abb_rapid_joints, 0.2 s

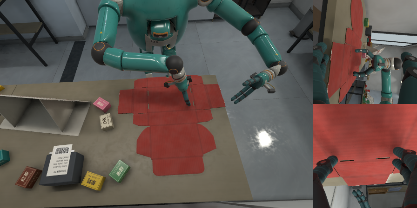R joints 102 37 -71 89 -92 70 79, 514 63 832, 1 35 -94, -99 11 3, 99, tips 0 -58 146, 12 57 147, -12 59 146. L joints 45 63 -15 72 -33 65 -90, 588 290 889, 35 -93 -13, 5 -12 99, 126, tips 0 75 146, 12 -74 147, -12 -74 147. Torso joints 399. Base. Camera 938 -141 1491, -51 5 -86, 16 99 -4
T_ROB_R: MoveAbsJ [101.7,37.2,-70.7,89.0,-91.7,70.1,78.7], vmax, fine, tool0;
T_ROB_R: g_MoveTo 99.2;
T_ROB_R: Set_thumb [0.0,-58.3,145.7];
T_ROB_R: Set_index [11.5,57.2,146.9];
T_ROB_R: Set_middle [-11.5,58.8,146.4];
T_ROB_L: MoveAbsJ [45.3,63.2,-15.3,71.9,-33.2,65.4,-89.7], vmax, fine, tool0;
T_ROB_L: g_MoveTo 126.1;
T_ROB_L: Set_thumb [0.0,75.2,145.8];
T_ROB_L: Set_index [11.5,-74.4,146.7];
T_ROB_L: Set_middle [-11.5,-74.4,146.7];
Set_torso [398.6];
Set_base [0.0,0.0,0.0];

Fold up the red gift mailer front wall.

T_ROB_R: MoveAbsJ [100.1,39.8,-69.0,89.5,-90.0,69.0,76.1], vmax, fine, tool0;
T_ROB_R: g_MoveTo 85.0;
T_ROB_R: Set_thumb [0.0,-50.6,145.2];
T_ROB_R: Set_index [11.5,49.8,146.9];
T_ROB_R: Set_middle [-11.5,49.8,146.4];
T_ROB_L: MoveAbsJ [39.6,66.3,-11.5,79.4,-30.5,64.0,-88.3], vmax, fine, tool0;
T_ROB_L: Set_thumb [0.0,74.9,146.1];
T_ROB_L: Set_index [11.5,-74.3,146.8];
T_ROB_L: Set_middle [-11.5,-74.3,146.8];
Set_base [-0.3,-0.1,0.0];
